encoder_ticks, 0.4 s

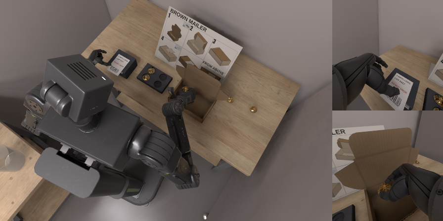R joints -8 28 -27 130 -21 -72 110, 447 -174 131, 57 40 -72, 58 -82 0, 16, tips 13 19 104, 13 56 105, 6 38 53, -9 35 47, -18 35 43. L joints -24 28 3 137 5 -59 85, 421 261 161, 52 -46 -72, -67 -74 0, 43, tips 12 -2 105, 13 -77 106, 6 -37 62, -8 -34 55, -18 -33 50. Torso joints 855. Base. Camera -21 -294 1200, 29 15 -95, 43 -90 -1
1954,2368,1745,3527,1813,1228,3298,16,13,19,104,13,56,105,6,38,53,-9,35,47,-18,35,43,1772,2364,2087,3612,2105,1374,3016,43,12,-2,105,13,-77,106,6,-37,62,-8,-34,55,-18,-33,50,855,0,0,2048

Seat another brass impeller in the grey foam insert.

2090,2211,1601,3336,1744,1265,3274,1,14,31,102,15,44,102,6,38,53,-9,35,47,-18,35,43,1772,2364,2087,3611,2106,1376,3016,43,12,-2,105,13,-77,105,6,-37,62,-8,-33,55,-17,-33,49,856,0,0,2048
